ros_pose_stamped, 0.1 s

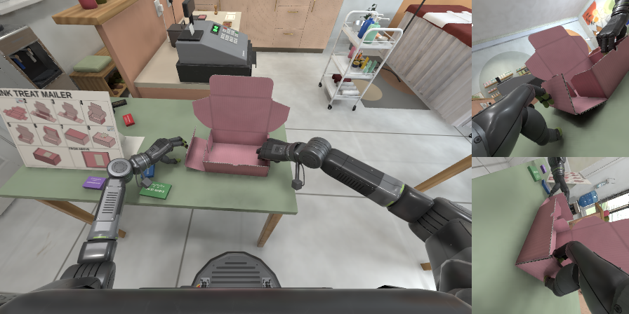R 492 -121 41, 46 1 -89, 26 95 14, 8, tips 12 34 123, 23 56 124, 6 57 124, -10 43 54, -22 42 50. L 521 222 38, 45 -47 -76, -61 46 -64, 50, tips 15 -14 124, 23 -79 125, 7 -80 126, -10 -41 66, -22 -39 60. Base. Head 0 52. Camera 73 1 602, 60 0 -80, 0 -100 0
right_pose: {position: {x: 0.4925, y: -0.1213, z: 0.0408}, orientation: {x: 0.147, y: 0.961, z: 0.039, w: 0.232}}
right_gripper: {position: 0.0077}
right_thumb: {thumb_x: 0.0124, thumb_y: 0.0339, thumb_z: 0.1228}
right_index: {index_x: 0.0226, index_y: 0.0562, index_z: 0.1236}
right_middle: {middle_x: 0.0059, middle_y: 0.0571, middle_z: 0.1238}
right_ring: {ring_x: -0.0097, ring_y: 0.0433, ring_z: 0.0542}
right_little: {little_x: -0.0218, little_y: 0.0421, little_z: 0.0504}
left_pose: {position: {x: 0.5211, y: 0.2223, z: 0.0376}, orientation: {x: -0.402, y: 0.848, z: -0.328, w: 0.108}}
left_gripper: {position: 0.0502}
left_thumb: {thumb_x: 0.0151, thumb_y: -0.0142, thumb_z: 0.1243}
left_index: {index_x: 0.0232, index_y: -0.0789, index_z: 0.1254}
left_middle: {middle_x: 0.0067, middle_y: -0.0798, middle_z: 0.1256}
left_ring: {ring_x: -0.0100, ring_y: -0.0405, ring_z: 0.0663}
left_little: {little_x: -0.0216, little_y: -0.0388, little_z: 0.0598}
base: {forward: 0.0000, left: 0.0000, turn_left: 0.000}
head: {pan: -0.001, tilt: 0.902}

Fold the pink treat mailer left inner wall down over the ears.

right_pose: {position: {x: 0.4876, y: -0.1236, z: 0.0176}, orientation: {x: 0.148, y: 0.965, z: 0.032, w: 0.213}}
right_gripper: {position: 0.0001}
right_thumb: {thumb_x: 0.0160, thumb_y: 0.0418, thumb_z: 0.1208}
right_index: {index_x: 0.0226, index_y: 0.0561, index_z: 0.1236}
right_middle: {middle_x: 0.0058, middle_y: 0.0558, middle_z: 0.1234}
right_ring: {ring_x: -0.0099, ring_y: 0.0428, ring_z: 0.0561}
right_little: {little_x: -0.0212, little_y: 0.0416, little_z: 0.0511}
left_pose: {position: {x: 0.5214, y: 0.1915, z: 0.0523}, orientation: {x: -0.401, y: 0.845, z: -0.337, w: 0.108}}
left_gripper: {position: 0.0503}
left_thumb: {thumb_x: 0.0144, thumb_y: -0.0148, thumb_z: 0.1242}
left_index: {index_x: 0.0232, index_y: -0.0788, index_z: 0.1252}
left_middle: {middle_x: 0.0067, middle_y: -0.0793, middle_z: 0.1253}
left_ring: {ring_x: -0.0100, ring_y: -0.0406, ring_z: 0.0658}
left_little: {little_x: -0.0214, little_y: -0.0388, little_z: 0.0597}
base: {forward: 0.0001, left: -0.0001, turn_left: 0.000}
head: {pan: 0.001, tilt: 0.901}
